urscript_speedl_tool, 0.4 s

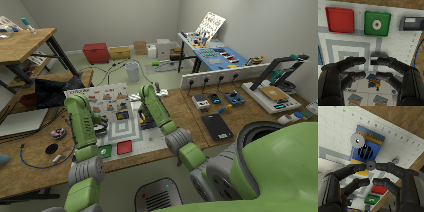R -98 671 420, -13 99 -9, 58 0 -81, 18, tips 18 -17 130, 18 17 131, -18 11 128, -18 -10 128. L -385 642 334, 0 100 0, -96 0 -28, 22, tips 18 19 131, 18 -19 130, -18 -19 130, -18 18 130. Base. Camera 779, 0 78 63, 100 0 0

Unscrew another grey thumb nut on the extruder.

speedl(in_tool([0.016, 0.033, -0.003, -0.36, -0.01, -2.21]), a=5) # right
rq_move(249) # right
set_thumb([0.000, 0.000, 0.000]) # right
set_index([0.000, 0.000, 0.000]) # right
set_middle([0.000, 0.000, 0.000]) # right
set_ring([0.000, 0.000, 0.000]) # right
speedl(in_tool([0.000, 0.000, 0.000, 0.00, 0.00, 0.00]), a=5) # left
rq_move(210) # left
set_thumb([0.000, 0.000, 0.000]) # left
set_index([0.000, 0.000, 0.000]) # left
set_middle([0.000, 0.000, 0.000]) # left
set_ring([0.000, 0.000, 0.000]) # left
set_base([0.000, 0.000, 0.000])
